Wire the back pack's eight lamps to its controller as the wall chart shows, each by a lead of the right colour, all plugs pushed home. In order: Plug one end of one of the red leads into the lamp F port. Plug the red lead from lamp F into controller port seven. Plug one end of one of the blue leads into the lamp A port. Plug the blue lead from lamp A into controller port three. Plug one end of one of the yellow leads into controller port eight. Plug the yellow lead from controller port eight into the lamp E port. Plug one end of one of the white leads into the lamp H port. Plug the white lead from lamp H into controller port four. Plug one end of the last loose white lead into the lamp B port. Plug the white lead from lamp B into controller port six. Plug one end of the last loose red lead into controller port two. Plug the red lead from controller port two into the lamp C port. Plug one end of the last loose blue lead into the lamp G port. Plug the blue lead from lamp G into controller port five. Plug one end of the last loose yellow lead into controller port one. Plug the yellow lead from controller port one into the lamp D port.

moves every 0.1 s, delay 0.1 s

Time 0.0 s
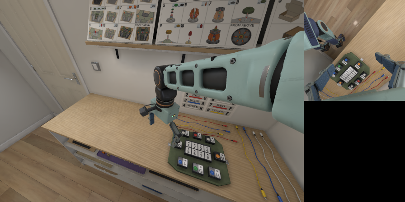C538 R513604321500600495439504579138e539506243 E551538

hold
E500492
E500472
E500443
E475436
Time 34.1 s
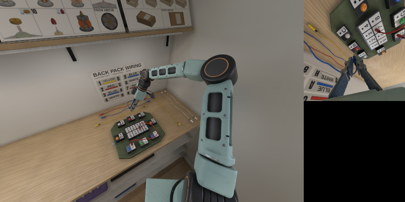C542 R454635378449586492521504402011e555544330 E502542

R470521484497491513500
R479521488498493509500
R487520491498495506500
R493519495
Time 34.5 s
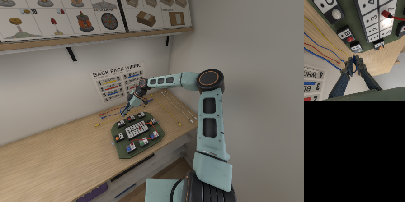C542 R444643373439577484531504405011e556558337 E502542

R498516498
R500511499500500500500
R500507500
R500504500
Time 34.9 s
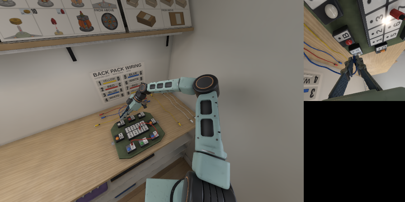C542 R443649372438576482532504405011e556562338 E502542

hold
hold
hold
R501502501500500501500
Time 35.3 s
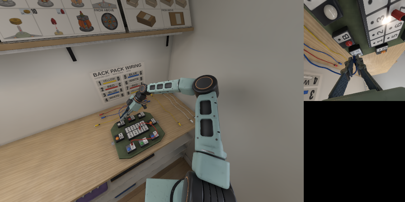C542 R443649372438576482532504405011e556562338 E502542

R501504501
R500507501
R500510501
R500511501
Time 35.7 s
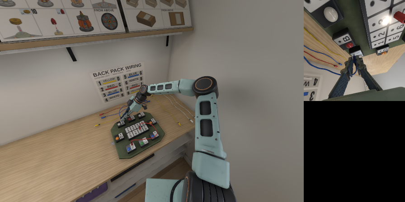C542 R443652372437575482532504405011e556564339 E502542

R500512501500500500500
R500511501
hold
R500504501
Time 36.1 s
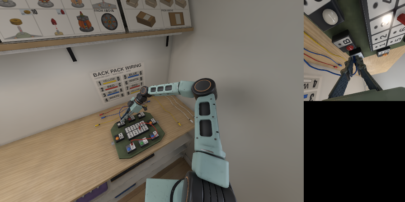C542 R442653372436575481532504405011e556566340 E502542

R500502501
R500501501
hold
hold
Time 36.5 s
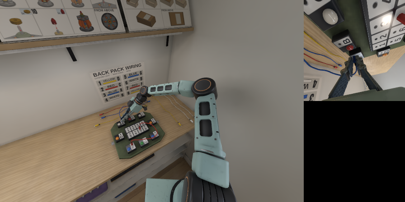C542 R443653372437575482532504405011e556565340 E502542

R500500501
R500498501
hold
hold
R500500501
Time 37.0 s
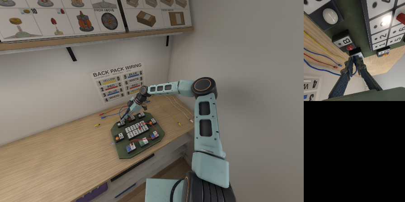C542 R443653372437576482532504405011e556565339 E502542

R500502501500500500514
R500502501500500500510
hold
hold
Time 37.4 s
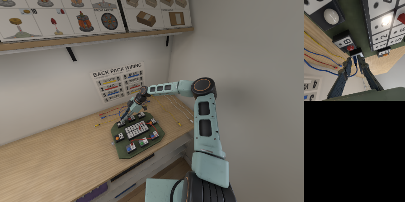C542 R443654372437576482532504405021e556565340 E502542

hold
R502495500
R505488501
R510480504500500499500
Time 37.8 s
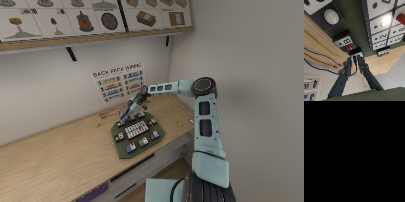C542 R444650373437576482532504405021e557564339 E502542

R514475506501499497500
R517473510502497492500
R519473513503496487500
R517478515505494483500
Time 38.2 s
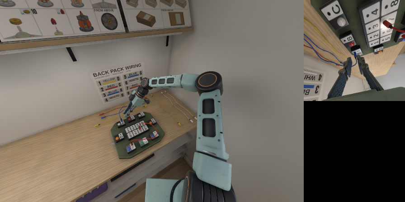C542 R452639377449584482536503407021e555554335 E502542

R516483515506493480500
R514488515507493479500
R512492515509493479500
R511496516510493479500e464491497
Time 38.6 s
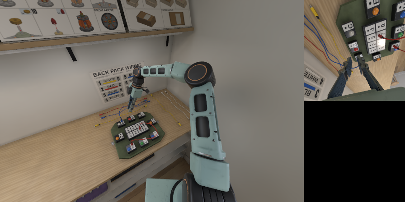C542 R458635383475596488545500411021e539545333 E502542

R511499516510493480500
R510502517511493480500
R509503517512493480500
R509505516513493481500
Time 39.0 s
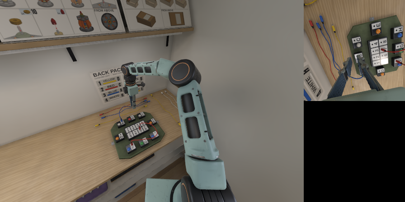C542 R464636390504600502554499416021e525543332 E502542

R510507517514493482500
R510508516514493482500
R510509516514492482500
R510511516515492482500
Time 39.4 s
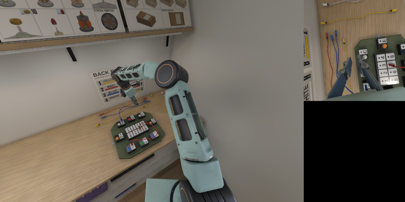C542 R470640399532591526564499423021e514543330 E502542

R511512517516493483500
R510514518516493484500
R511517518516493485500
R512521518516493486500
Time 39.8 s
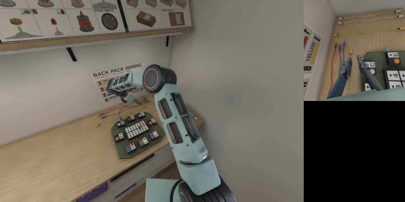C542 R475646407548573549571501430021e503546328 E502542

R512524517514494487500e481520503
R511525515511496490500e485523506
R509524512508497493500
R507517508
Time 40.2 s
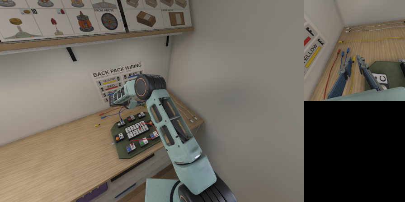C542 R480656413554558561575500434021e496555330 E502542

R503510503
R502504501
hold
R500501500
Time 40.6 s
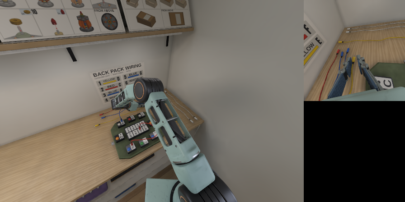C542 R481658414553558562575501434021e496556330 E502542

hold
R500500501
R500501505
R500503512
R500505521
R499506528
